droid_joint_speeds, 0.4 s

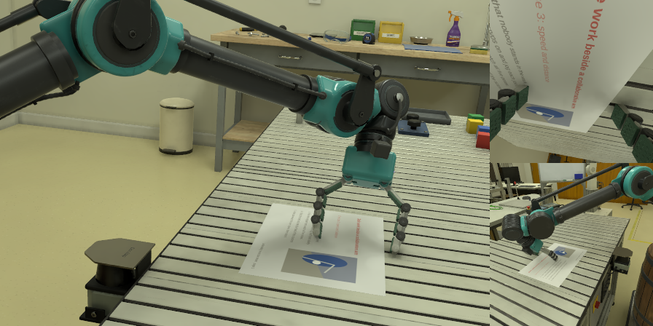R joints -43 64 108 -24 115 -49, 840 410 805, -6 -56 -83, 100 -7 -3, 114. Camera 831 -474 1201, -19 94 -30, 97 22 6

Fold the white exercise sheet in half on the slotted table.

[-0.01, 0.00, 0.00, 0.00, 0.02, 0.01, 0.13]
